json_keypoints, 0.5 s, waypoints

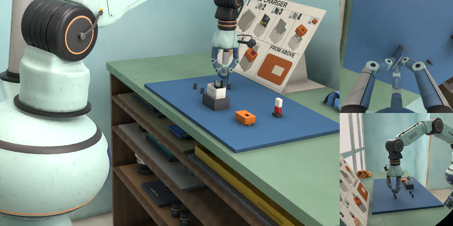R 558 360 57, 0 0 -100, -100 -8 0, 0, tips 0 -9 146, 6 4 146, -6 4 147. Base. Camera -215 -1085 545, 35 86 -36, 93 -37 2
{"arm": {"points": [558.3, 360.1, 177.5, 568.4, 360.5, 57.5, 548.5, 359.0, 57.5], "thumb": [0.0, -9.0, 146.4], "index": [6.1, 4.0, 146.0], "middle": [-5.7, 3.9, 146.5]}, "base": [0.0, 0.0, 0.000]}

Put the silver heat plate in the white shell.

{"arm": {"points": [557.8, 359.5, 183.4, 567.9, 360.0, 63.4, 548.0, 358.4, 63.4], "thumb": [0.0, 0.4, 141.7], "index": [-3.3, -1.8, 140.1], "middle": [5.1, -2.8, 140.0]}}
